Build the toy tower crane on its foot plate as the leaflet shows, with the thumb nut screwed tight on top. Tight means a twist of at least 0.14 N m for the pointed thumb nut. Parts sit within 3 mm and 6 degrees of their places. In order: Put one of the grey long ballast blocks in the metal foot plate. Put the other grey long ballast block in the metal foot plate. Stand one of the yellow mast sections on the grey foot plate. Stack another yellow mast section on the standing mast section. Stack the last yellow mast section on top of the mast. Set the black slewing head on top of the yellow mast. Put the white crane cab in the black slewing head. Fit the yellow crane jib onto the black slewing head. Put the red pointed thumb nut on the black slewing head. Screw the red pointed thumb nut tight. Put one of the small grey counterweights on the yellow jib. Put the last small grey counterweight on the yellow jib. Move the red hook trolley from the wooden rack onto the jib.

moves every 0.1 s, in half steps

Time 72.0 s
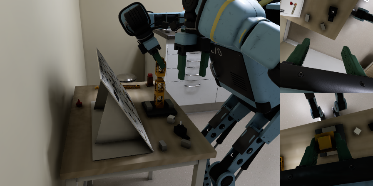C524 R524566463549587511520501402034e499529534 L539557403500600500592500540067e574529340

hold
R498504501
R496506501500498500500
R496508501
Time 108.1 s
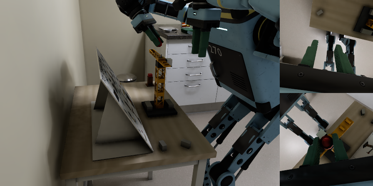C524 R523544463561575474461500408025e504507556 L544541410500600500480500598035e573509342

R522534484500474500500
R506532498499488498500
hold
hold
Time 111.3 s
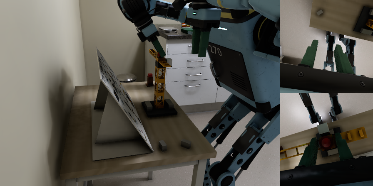C524 R524555463549587509521499402036e501508537 L544541410500600500480500598035e573509342

R495504504488402540500
R497504503480402536500
R496504501475402532500e505484490
R497504497471404526500
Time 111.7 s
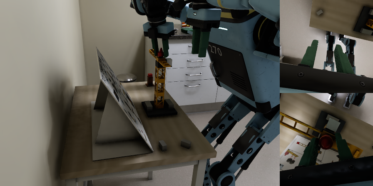C524 R523555463513598518581499442036e502504530 L544541410500600500480500598035e573509342

R497502497466402519500
R497500499465402514500
R498498501475402506500e494522538
R500500500490402501500
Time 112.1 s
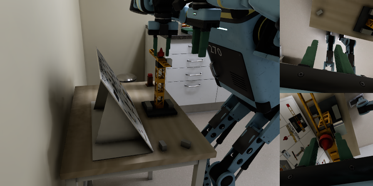C524 R522555463499600500599501511036e501507537 L544541410500600500480500598035e573509342

R501500497498402501500
R501502497500402500500e497516497
R500500500503402501500
R499500503503402501500
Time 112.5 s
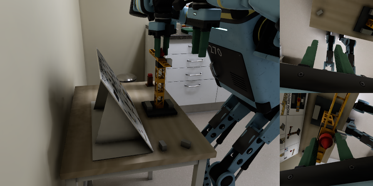C524 R522556463499600500573501569036e500511536 L544541410500600500480500598035e573509342

R500500500500402500500
R500500500500400500500e497516499
R500502500501400502500
R500500500501400502500
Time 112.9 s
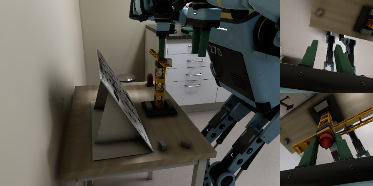C524 R522555463499600500507500600036e500515536 L544541410500600500480500598035e573509342

R500500500500402500500e501490504
R500500500500404500500e503480503
R500500500501402502500
R500500500501404502485
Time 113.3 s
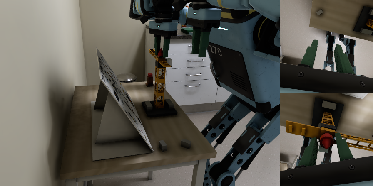C524 R522556463499600500432499573036e500514536 L544541410500600500480500598035e573509342

R500500500500434500500
R500500500500472500500e500500500
R500500500
hold
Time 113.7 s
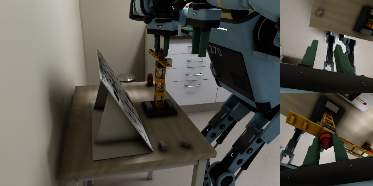C524 R522555463499600500418499557026e500515535 L544541410500600500480500598035e573509342

R500500500500502500495
hold
hold
R500500500500546500500
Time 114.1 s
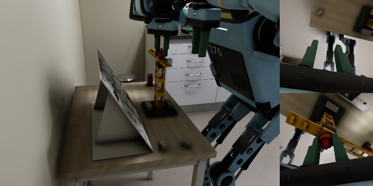C524 R522555463499600500421500561026e500515535 L544541410500600500480500598035e573509342

R500500500499592498500e502484506
R500500500499610498500
R500500500500612500500
R500500500500612500500e503480503
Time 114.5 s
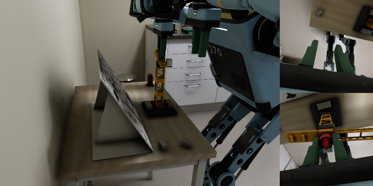C524 R522556463499600500490500599026e500512536 L544541410500600500480500598035e573509342

R500500500499612498500
R500500500499612498500e504478507
R500500500501612497500
R500500500501612497500
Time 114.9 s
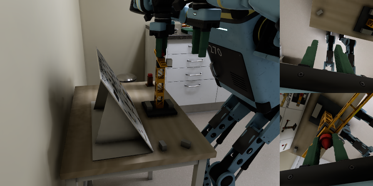C524 R522556463500600501567499574026e501508537 L544541410500600500480500598035e573509342

R502500499500612500500e505478503
R501500502500612500500
R502500499499612498500e506476506
R500500500499612498500
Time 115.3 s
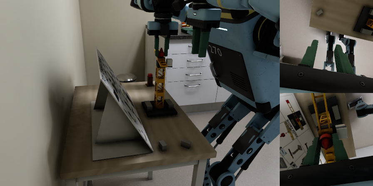C524 R522556463500600500600500501026e502503538 L544541410500600500480500598035e573509342

R502500499499612498500e508472506
R502500499499612498500
R502500499499612498500
R500500500499612498500e509474503
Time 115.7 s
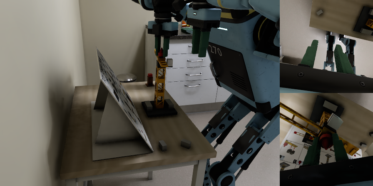C524 R523556463500600500567500426026e504497538 L544541410500600500480500598035e573509342

R500500500499612498500
R499500498499610498500
R501500497499610498500e514470498
R500500500499612498500
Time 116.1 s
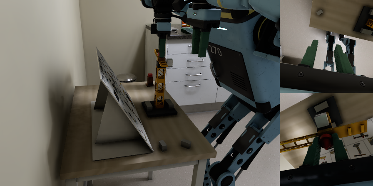C524 R523556463501600500502500400026e507491538 L544541410500600500480500598035e573509342

R500500500499612498500
R500500500499612498500e517466501
R499500498500604500500
R500500500500566500500
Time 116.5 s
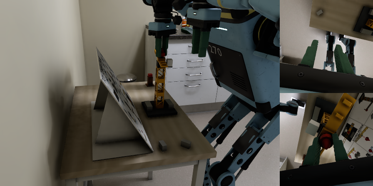C524 R522556463500600500424500435026e510484538 L544541410500600500480500598035e573509342

R500500500500524500500
hold
hold
R500500500500500500511
hold
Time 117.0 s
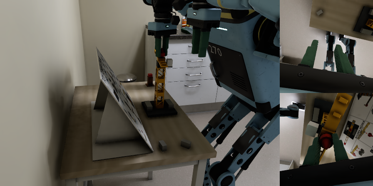C524 R522556463500600500421500438026e510484538 L544541410500600500480500598035e573509342

hold
hold
R500500500500492500500
R500498500500452500500
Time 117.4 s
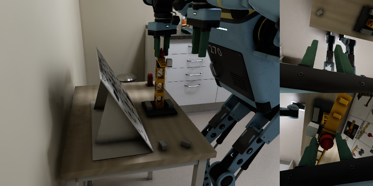C524 R522556463500600500422500438037e510484538 L544541410500600500480500598035e573509342

R500498500501408502500e486524502
R500500500501386502500
R500500500501384502500
R500500500501384502500e486530502
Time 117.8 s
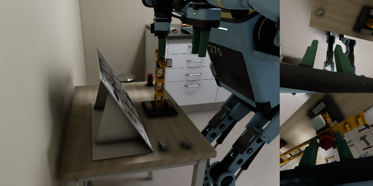C524 R523556463500600500477500403037e507491538 L544541410500600500480500598035e573509342

R500500500501384502500
R500500500500382500500e489530497
R500502500500382500500
R500502500501384502500e491526497
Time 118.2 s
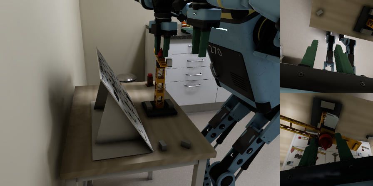C524 R522556463500600500568500427037e504497538 L544541410500600500480500598035e573509342

R500500500501384502500
R500500500501384502500
R500500500501384502500e492524496
R500500500501382502500
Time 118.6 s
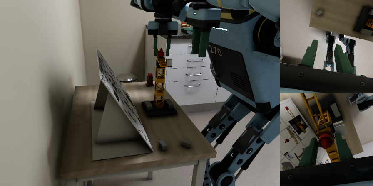C524 R523556463500600500600500505037e502503538 L544541410500600500480500598035e573509342

R500500500500382500500e495520497
R500502500500382500500
R500500500501384502500
R500500500501384502500e494522496
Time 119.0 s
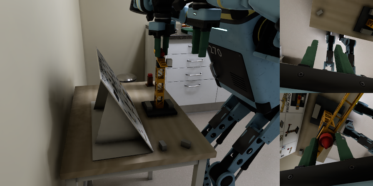C524 R522555463500600500560500580037e501508537 L544541410500600500480500598035e573509342

R500500500501382502500
R500500500500382500500e497516497
R500502500500384500500
R500500500499384503500
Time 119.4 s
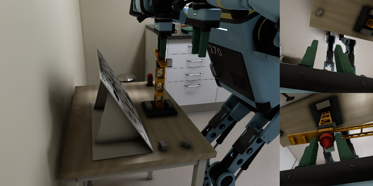C524 R522556463500600500478500597037e500512536 L544541410500600500480500598035e573509342

R500500500499382503500e497516499
R500500500500384500500
R500500500500392500485
R500502500500432500500
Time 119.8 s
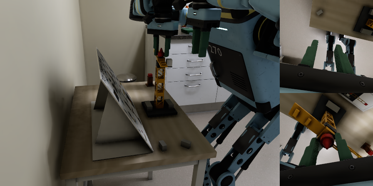C524 R523555463500600500412500548029e500516535 L544541410500600500480500598035e573509342

R500500500500474500500
hold
hold
R500500500500502500494
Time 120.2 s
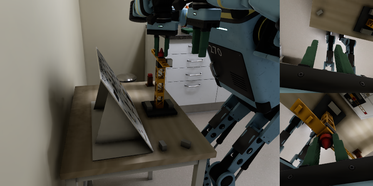C524 R522556463500600500407500537026e500517535 L544541410500600500480500598035e573509342

hold
hold
R500500500500548500500
R500500500500596500500e502482506
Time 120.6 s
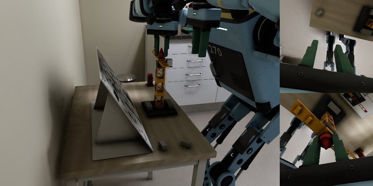C524 R522556463500600500413500550026e500517535 L544541410500600500480500598035e573509342

R500500500500616500500
R500500500500616500500e503478503
R500500500499618498500
R500500500499618498500e504476505
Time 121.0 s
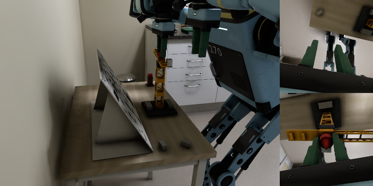C524 R522556463500600500482500598026e500512536 L544541410500600500480500598035e573509342

R500500500499616498500
R500500500500616500500
R500500500500616500500e504480501
R500500500499618498500
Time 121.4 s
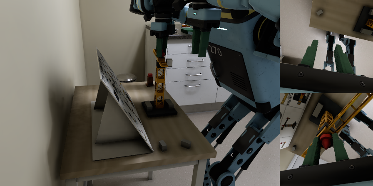C524 R522556463499600500563501578026e501508537 L544541410500600500480500598035e573509342

R500500500499618498500e506476504
R500500500499618498500
R502500499497616499500e508474504
R502500499499616498500
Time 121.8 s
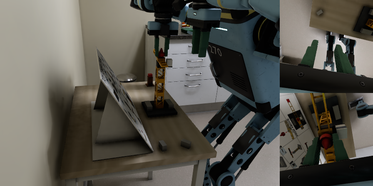C524 R522556463499600500600501501026e502502538 L544541410500600500480500598035e573509342

R500500500499618498500
R499500498499618498500e509472501
R500500500499616498500
R502500499499616498500
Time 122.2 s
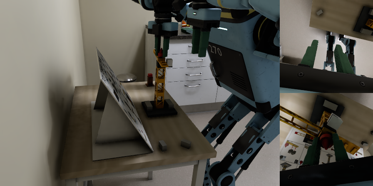C524 R522556463499600501565501424026e504497538 L544541410500600500480500598035e573509342

R500500500500616500500e513468500
R500500500500616500500
R502500499497616499500
R502500499497618499500e515470501
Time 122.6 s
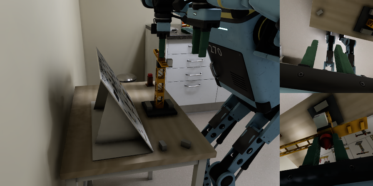C524 R523556463500600501485501401026e507491538 L544541410500600500480500598035e573509342

R500500500499618498500
R499500498499608498500
R499500498498568501500
R500500500498526501500
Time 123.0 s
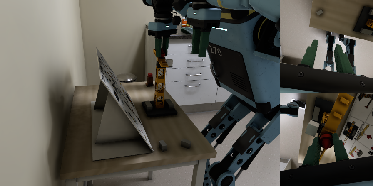C524 R522556463500600500423500437026e510485537 L544541410500600500480500598035e573509342

hold
hold
R500500500500500500510
hold
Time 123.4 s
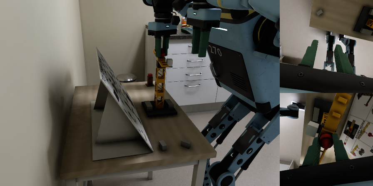C524 R523556463500600500421500438026e510485538 L544541410500600500480500598035e573509342

hold
hold
R500500500500490500500e502496499
R500498500500450500500e496508499
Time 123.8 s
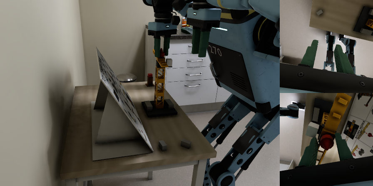C524 R523556463500600500423500436036e510485538 L544541410500600500480500598035e573509342

R500498500500408500500
R498500501500388500500
R498500501501384502500e485530501
R500500500501384502500
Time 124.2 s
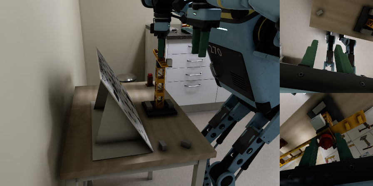C524 R522555463500600500488500401036e507491538 L544541410500600500480500598035e573509342

R502500499501384502500
R500500500500384500500e489528499
R498500501500382500500
R500500500501382502500
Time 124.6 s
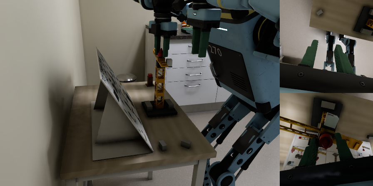C524 R522555463500600500568500427036e504498538 L544541410500600500480500598035e573509342

R500502500501382502500e491524499
R500502500500384500500
R500500500500384500500
R500500500501384502500e494524494
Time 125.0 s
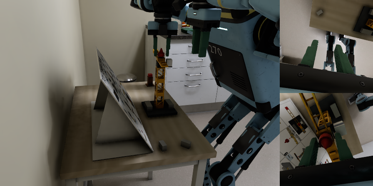C524 R522556463501600500600499494036e502504538 L544541410500600500480500598035e573509342

R500500500501384502500
R500500500500384500500
R500500500500384500500e496518499
R500500500501382502500
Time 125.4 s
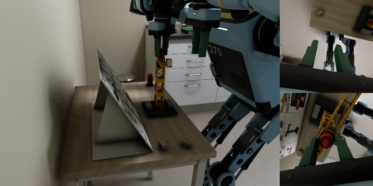C524 R522555463501600500560500580036e501509537 L544541410500600500480500598035e573509342

R501500502501382502500
R500502500500384500500
R500502500500382500500e497518497
R500500500500382500500
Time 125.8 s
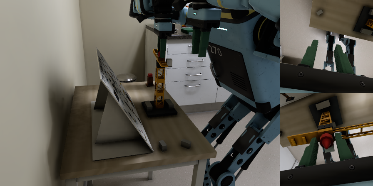C524 R522556463500600500488500599036e500513536 L544541410500600500480500598035e573509342

R500500500500384500500
R500500500500384500500e497516499
R500500500500390500485
R500500500498432501500
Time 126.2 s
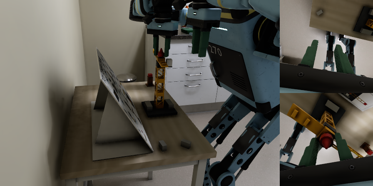C524 R522555463500600501412500547034e500517535 L544541410500600500480500598035e573509342

R500502500498476501500
R500500500500496500500
hold
hold
